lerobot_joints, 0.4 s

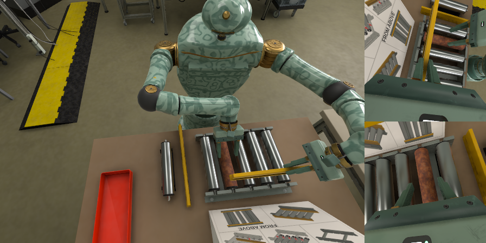R joints 117 10 -101 109 -149 96 67, 543 34 903, 60 8 -80, 13 -99 0, 61. L joints 106 42 -69 72 -102 107 -84, 633 208 1012, 8 -59 -81, -99 -13 0, 11. Torso joints 192. Base. Camera 781 -137 1583, -50 -3 -87, -2 100 -2
{"right_j1.pos": 116.8, "right_j2.pos": 9.9, "right_j3.pos": -100.7, "right_j4.pos": 108.5, "right_j5.pos": -148.8, "right_j6.pos": 96.1, "right_j7.pos": 67.3, "right_grip.pos": 56, "left_j1.pos": 106.1, "left_j2.pos": 42.3, "left_j3.pos": -68.5, "left_j4.pos": 71.6, "left_j5.pos": -102.0, "left_j6.pos": 106.7, "left_j7.pos": -83.6, "left_grip.pos": 10, "t1.pos": 191.5, "forward.pos": 0.0, "left.pos": 0.0, "turn_left.pos": 0.0}

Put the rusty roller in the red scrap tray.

{"right_j1.pos": 114.5, "right_j2.pos": 8.9, "right_j3.pos": -105.4, "right_j4.pos": 106.8, "right_j5.pos": -150.7, "right_j6.pos": 91.2, "right_j7.pos": 71.3, "right_grip.pos": 56, "left_j1.pos": 106.1, "left_j2.pos": 42.4, "left_j3.pos": -68.5, "left_j4.pos": 71.7, "left_j5.pos": -102.0, "left_j6.pos": 106.7, "left_j7.pos": -83.6, "left_grip.pos": 0, "t1.pos": 191.7, "forward.pos": 0.1, "left.pos": 0.0, "turn_left.pos": 0.0}
